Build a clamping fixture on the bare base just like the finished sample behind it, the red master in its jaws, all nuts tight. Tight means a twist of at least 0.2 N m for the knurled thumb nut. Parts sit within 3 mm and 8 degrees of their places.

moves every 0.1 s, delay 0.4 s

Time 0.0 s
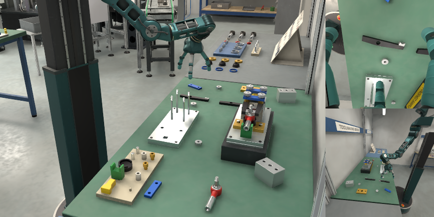C525 R534639654500600500575500433148t500416653i573542653m427542653e485581621

hold
R505496498500501499500t500506500i495497500m505497500
R514489496501502497500t500512500i490494500m510494500
R520487486501505497500t500511500i490494500m510494500
R521491472501508497500t500509500i491495500m509495500
R519497461501510498500t500506500i491495500m509495500
R515500456500511499500t500505500i491495500m509495500
R512502454500512500500t500505500i491495500m509495500
R509503453500512500500t500507500i491495500m509495500
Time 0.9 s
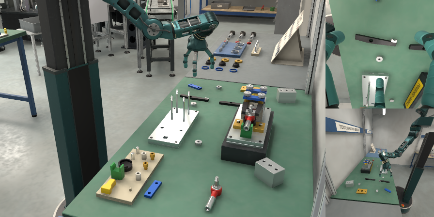C525 R542635648504600501569498428125t500429653i561535653m439535653e488579618

R506504453500512500500t500508500i491495500m509495500
R504504453499512499500t500508500i490494500m510494500
R502504453499512499500t500508500i490494500m510494500
R500504453500512500500t500508500i490494500m510494500
R499504452500512500500t500508500i489494500m511494500
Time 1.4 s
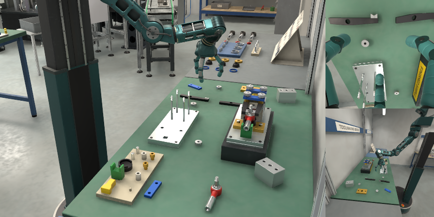C525 R548636623505600501552498415097t500439653i548528653m452528653e489580605

R497504452499512500500t500509500i489494500m511494500
R494504453499512500500t500512500i489494500m511494500
R492504453500512500500t500512500i489493500m511493500
R490504454500512500500t500513499i489493499m511493499
R488504454499512500500t500513499i494497499m506497499
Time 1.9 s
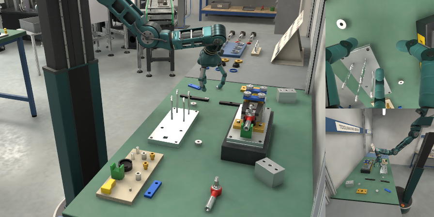C525 R549638597505600499531498405065t500452653i532519653m468519653e486581593

R486504454499512500500t500513500i495497500m505497500
R485503455500512500500t500512500i497498500m503498500
R482503456500513500500t500503499i494497498m506497498
R480504457499513500500t500513494i480488490m520488490
R478504458499512500500t500502500i499499500m501499500
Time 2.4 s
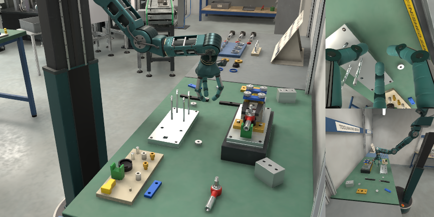C525 R543640571505600498509498400032t500472652i520511652m480511652e481582581

R476503459500512500500t500510497i491495495m509495495
R474504460500512500500t500495503i509505504m491505504
R473504462499512500500t500497502
R471504463499512500500
R469504464499512500500i504502502m496502502
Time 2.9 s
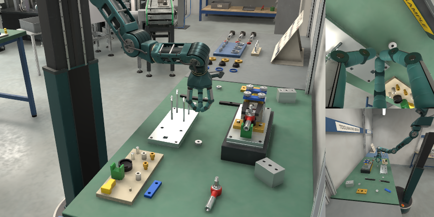C525 R532642547505600497485498401009t500483650i510505649m491505649e474584571

R468504465500513500500
R467504467500513500500
R464504469500512500500
R463504470499512501500
R462504472499513501500
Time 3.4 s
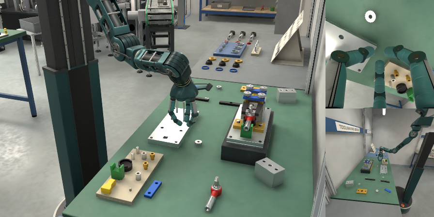C525 R517644527504600496463498407022t500480652i516509652m484509652e464585563

R460504474500513500500
R459505477500512500500
R459507481500512501500
R459511488501512501500
R460515496502511501500
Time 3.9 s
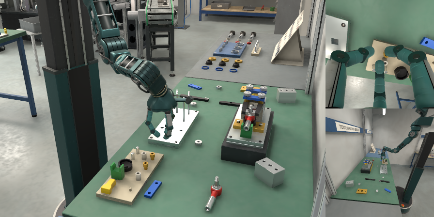C525 R496647511503600495442498419022t500480652i516510652m484509652e454586558

R470517504503508502500
R483519510503504502500
R493515509502501501500
R498507505
hold
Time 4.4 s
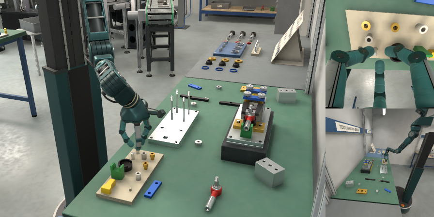C525 R475653506501600498427499432022t500480652i516510652m484509652e443589558

hold
R500501500
R501507501
R502513502
R501515502
R500513501
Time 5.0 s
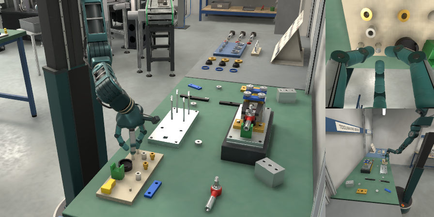C525 R473657508500600500426500433022t500480652i516510652m484509652e442590559

R500508500
hold
R500500500500500500500
hold
Rt500503500i498499500m502499500
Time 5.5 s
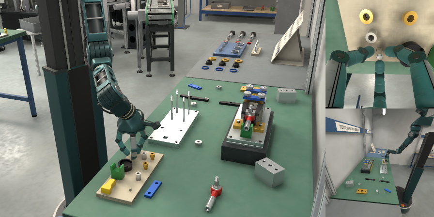C525 R474664509500600500426500433022t500480652i516510652m484509652e443590559

Rt500505500i496498500m504498500
Ri496497500m504497500
Rt500505500i495497500m505497500
Rt500505500i495497500m505497500
Rt500505500i495497500m505497500
Rt500502499i496498498m504498498
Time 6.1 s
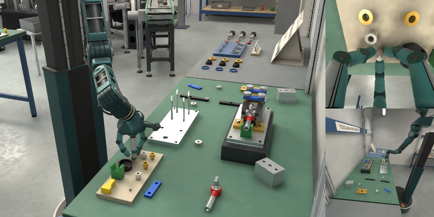C525 R474664509500600500426500433015t500484652i514508653m486508653e443590558

Rt500508495i489494492m511493492
Rt500514492i482490487m518489487
Rt500516491i480489486m520488486
Rm519489487
hold
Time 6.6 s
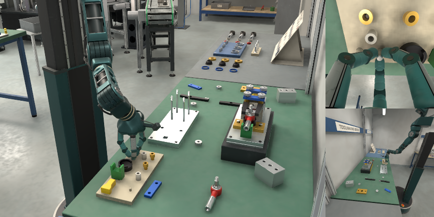C525 R474664509500600500426500433008t500487653i510506653m490506653e443590558

Ri481489488
hold
hold
R500489500
R502477503500499500500
R511471513500497500500
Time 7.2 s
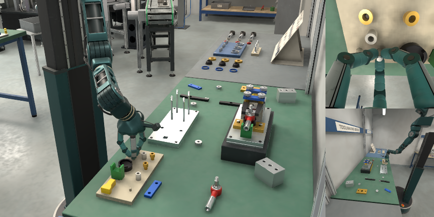C525 R474664509500600500426500433006t500488652i510506652m490506652e443590558

R522471523499494500500
R530480532499492500500
R535490537500492500500
R536497539501492500500
R536499538501492500500
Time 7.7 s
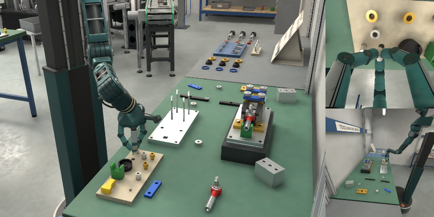C525 R477654512500600499428500430006t500488652i510506652m490506652e444593564

R536500538501492500500
R536500538501492500500
R536501539501492500500
R536503538501491500500
R533510535501491500500
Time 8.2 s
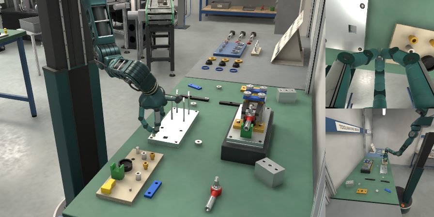C525 R495650533500600499440499420006t500488652i510506652m490506652e450596575

R528515529501492499500
R516517517500495499500
R506515506500498499500
R501509501
R500503500
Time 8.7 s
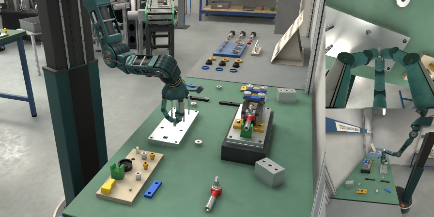C525 R514653553499600500453499412006t500488652i510506652m490506652e457596581

hold
hold
R500505499501500500500
R500509499502500500500
R501506499
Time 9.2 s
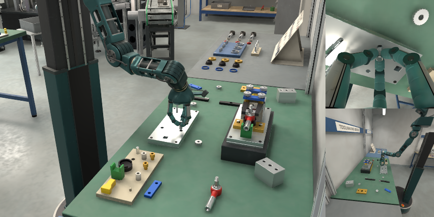C525 R517658556500600500456500410006t500488652i510506652m490506652e458596581

hold
hold
hold
R499505500
R499509500
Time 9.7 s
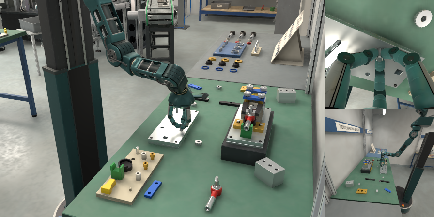C525 R517661556500600502456502410006t500488652i510506652m490506652e459595580

R500507500
hold
hold
Rt500512494i486491491m514491491
Rt500504498i495497497m505497497
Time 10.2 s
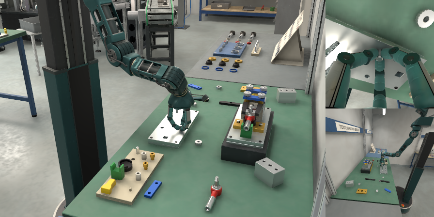C525 R517663556500600502456501410006t500488652i510505652m490506652e459595580

Rt500499500i501500500m499500500
Rt500499500
Rt500498500i501501500m499501500
Rt500498500i502501500m498501500
Rt500497500i502501500
Rt500498500
Ri502501500m498501500
hold
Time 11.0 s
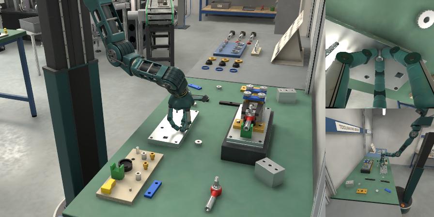C525 R517663556500600502456501410012t500485652i512507652m488507652e459595580

R500499500
R500495500t500499500i501501500
R500490500
R500487500
R500488500
R500493500
hold
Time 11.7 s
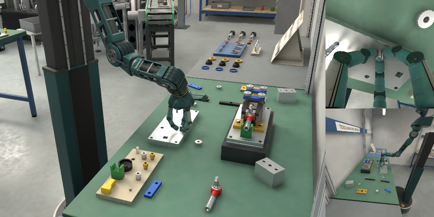C525 R517662556500600502456501410017t500483652i514508652m486508652e459595580

hold
R495491495500502500500t500498500i502501500m498501500
R488483489500505500500
R478484480500509500500
R470489473500514500500
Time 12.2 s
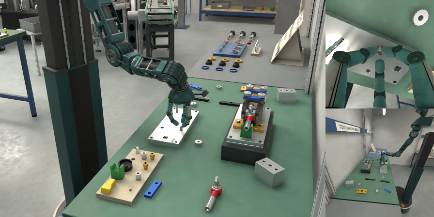C525 R517658556500600502456501410017t500483652i515509652m485508652e458595580

R467494470500516501500
R467497470500516501500
R468499471499517501500
R468499471499517500500
R468499471499517500500
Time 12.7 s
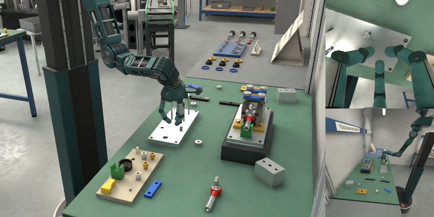C525 R507651546500600502442502419021t500481652i517510652m484509652e451597579

R468500471499517501500
R467504470499516501500
R469508471499515501500
R477514479499511500500
R487518488499506500500
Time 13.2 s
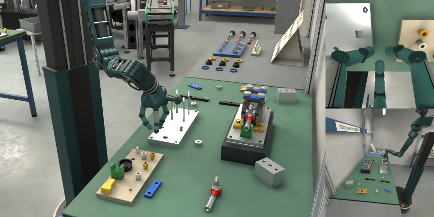C525 R489651530501600501419501441022t500481652i517510652m484509652e443598576

R494513495
hold
hold
hold
R501507501
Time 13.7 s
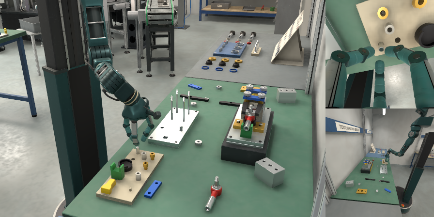C525 R477657518500600500409501459022t500481652i517510652m484509652e440597573

R501513502500501501500
R501515501
R501513501500500500500
R500507501
R500502500
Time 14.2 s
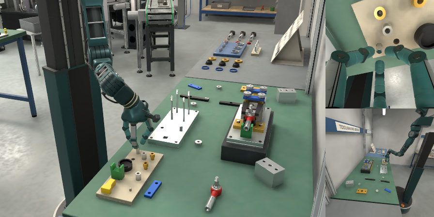C525 R477660519500600500409500459022t500481652i517510652m484509652e440597574

hold
hold
Rt500502500i498499500m502499500
Rt500504500i496498500m504498500
Rt500504500
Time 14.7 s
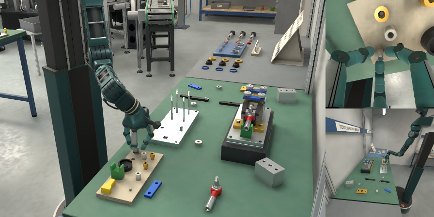C525 R477664519500600500409500459022t500481652i517510652m484509652e440597573

Rt500504500i496498500m504498500
Rt500504500i496498500m504498500
Rt500504500i496498500m504498500
Rt500504500i496497500m505497500
Rt500503499i496497498m504497498
Rt500508495i488493492m512493492
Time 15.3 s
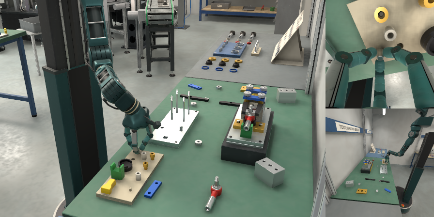C525 R477664519500600500409500459011t500486652i512507653m488507653e440597573

Rt500514491i481489486m519489486
Rt500515491i480489486m520489486
hold
hold
R500491501
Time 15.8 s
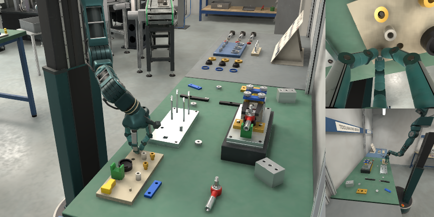C525 R477664519500600500409500459006t500488652i510506652m490506652e440597573

R502481504500499500500
R509477516500495500500
R516479530500492500500
R519485539501490500500
R521491542501488500500
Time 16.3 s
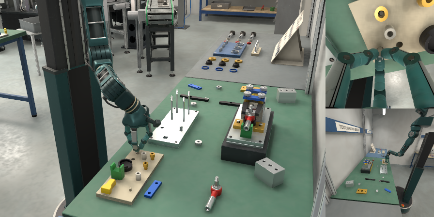C525 R477660519500600500409500459006t500489651i510506652m491505652e440598574

R522494544500487500500
R521495543500486500500
R521497543501486500500
R521499542501485500500
R519506538501486500500
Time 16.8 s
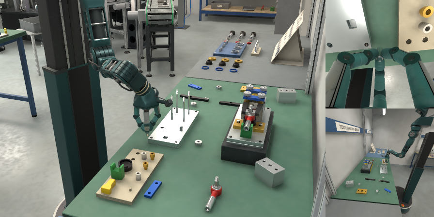C525 R488652540500600500419499441006t500489651i510506652m491505652e440601586

R516513532501488500500
R510516518501493500500
R503514506
R500508500
hold
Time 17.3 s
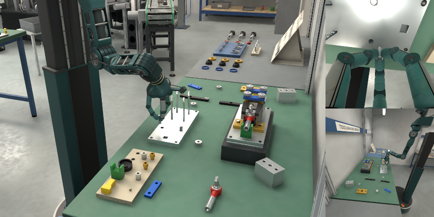C525 R498654561499600500437499422006t500489651i510506652m491505652e440602593

R500500500500500499500
R500500500
hold
hold
R500504499500500501500
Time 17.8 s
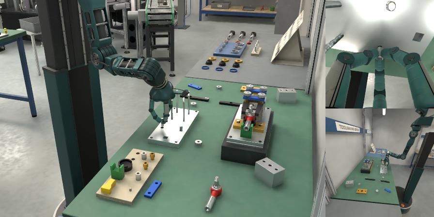C525 R499658563499600500438500421006t500489651i510506652m491505652e440602594

R499508499501500502500
R499506500
hold
hold
R500505500
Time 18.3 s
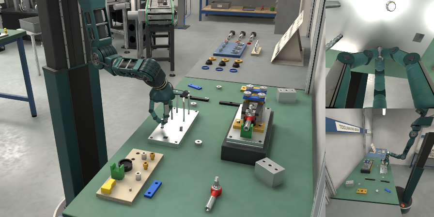C525 R498660563498600501438499421006t500489651i510506652m491505652e441602593

R500509500
R500507500
hold
hold
Rt500510495i486491491m515491491
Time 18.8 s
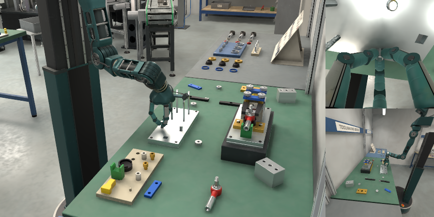C525 R498663563497600501438499421006t500489651i510506652m491505652e441602593

Rt500504498i495497497m505497497
Rt500499500i501500500m499500500
Rt500499500
Rt500498500i501501500m499501500
Rt500498500i502501500m498501500
Rt500498500
hold
Rt500499500i502501500m498501500
Rt500499500m498501500
R500498500t500499500
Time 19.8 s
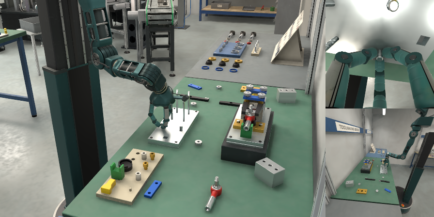C525 R498663563498600501438499421013t500485652i513508652m487507653e441602593

R500489500
R500478500t500499500
R500473500
R500475500
R500485500
Rt500500501
hold
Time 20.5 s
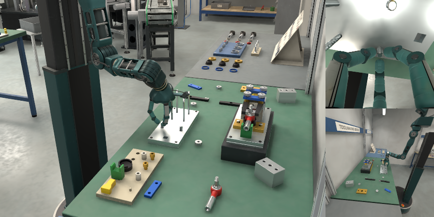C525 R498657563498600501438500421017t500483652i515508652m486508653e441602593

hold
R500490500498500498500t500497500i502501500m497502500
R500479500497500495500t500492500i507504500m493504500
R499472501495500491500t500487500i512507500m488507500
R498468501493500489500t500484500i515509500m485508500
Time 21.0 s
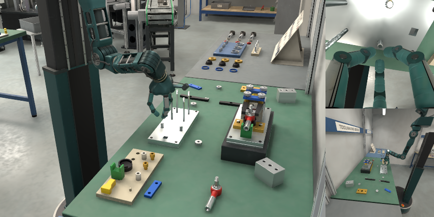C525 R498651563498600501438499421017t500483653i515508652m485508653e441602593

R498466501492500488500t500482500i516509500m484509500
R499467501493500488500t500482500i516509500m484509500
R499472500495500490500t500482500i516509500m484509500
R500478500496500493500t500487500i513508500m487507500
R500488500
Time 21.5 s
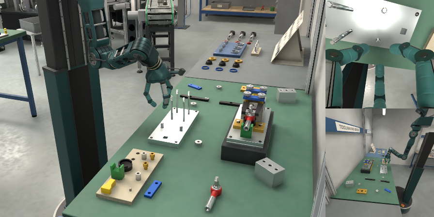C525 R498636563515598491438502421053t500464653i530517652m470517653e435603598

R500496500
hold
hold
B499500500
B492500504
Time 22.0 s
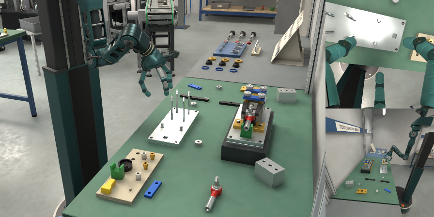C525 R498626563525596485439504421092t500446653i547527652m453527653e433603600

B478500510
B463499517
R496497504 B452499522
B445499524
R497498503 B443499525
B446499525
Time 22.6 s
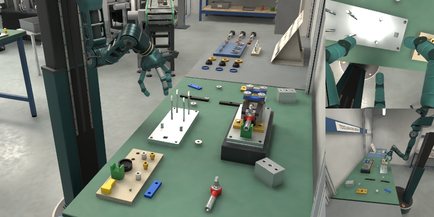C525 R496627567525596486440504420092t500446653i548527652m453527653e427603606

B454499521
B465499515
B480500508
B495500504
B508500508
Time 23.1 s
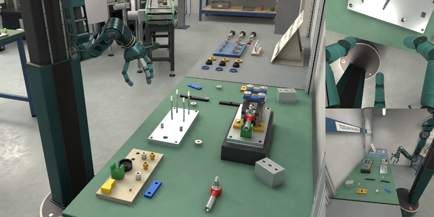C525 R476626595527596488448504415092t500446653i548527652m453527653e406603625

B519500518
B528501529
R502501499500499500500 B537501539
B545502547
B552502555
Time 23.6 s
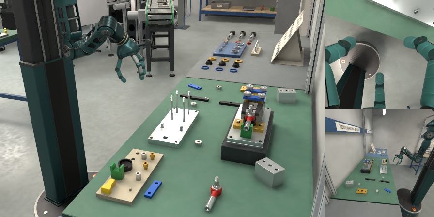C525 R473626601527596489451504413092t500446653i548527652m453527653e405603627

R503501500 B557503560
B562504565
B566504569
B568504570
B569505571
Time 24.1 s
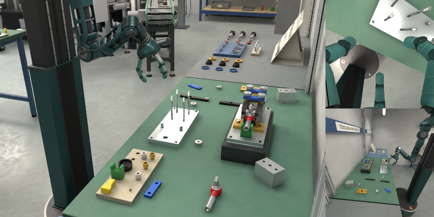C525 R499626605529595494467504406092t500446653i548527652m453527653e430603619

B567505570
B565504567
B561504562
B556503558
B550503551
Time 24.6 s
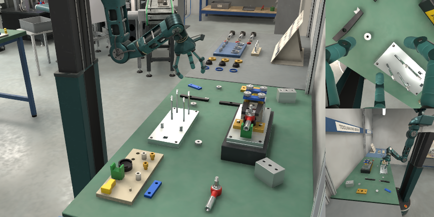C525 R538626621529596502494504400092t500446653i548527652m453527653e467603617

B542502543
B533502534
B524501524
R497499499 B515501514
hold
